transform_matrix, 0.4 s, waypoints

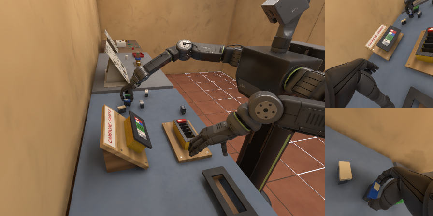R 691 -346 40, 0 0 -100, 83 -55 0, 42, tips 13 10 104, 20 65 106, 5 66 106, -8 34 55, -18 33 50. L 500 280 172, 0 0 -100, -91 41 0, 81, tips 13 10 103, 18 -89 104, 3 -90 105, -11 -90 102, -24 -88 86. Base. Camera 748 598 539, -25 -82 -51, -96 27 4
right matrix: 0.553 0.833 0.001 0.691 0.833 -0.553 -0.003 -0.346 -0.002 0.003 -1.000 0.040; gripper: 0.042; thumb: 0.013 0.010 0.104; index: 0.020 0.065 0.106; middle: 0.005 0.066 0.106; ring: -0.008 0.034 0.055; little: -0.018 0.033 0.050
left matrix: -0.408 -0.913 -0.001 0.500 -0.913 0.408 0.000 0.280 0.000 0.001 -1.000 0.172; gripper: 0.081; thumb: 0.013 0.010 0.103; index: 0.018 -0.089 0.104; middle: 0.003 -0.090 0.105; ring: -0.011 -0.090 0.102; little: -0.024 -0.088 0.086
base: 0.000 0.000 0.000

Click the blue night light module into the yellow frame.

right gripper: 0.019; thumb: 0.014 0.034 0.100; index: 0.019 0.054 0.103; middle: 0.005 0.054 0.102; ring: -0.008 0.034 0.052; little: -0.017 0.033 0.048
